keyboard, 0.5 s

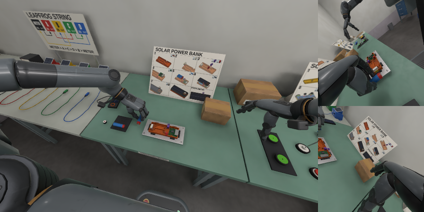R 346 354 241, 0 100 0, -13 0 99, 96, tips 17 -13 122, 29 106 123, 6 107 125, -18 107 121. L -98 470 351, 13 99 -4, -96 14 24, 12, tips 17 -32 123, 25 -61 124, 6 -59 124, -14 -43 56. Base. Camera 537, 0 74 68, 100 0 0

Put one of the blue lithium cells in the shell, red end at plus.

L> d25 f2 s6 q19 x12 thumb -1 1 1
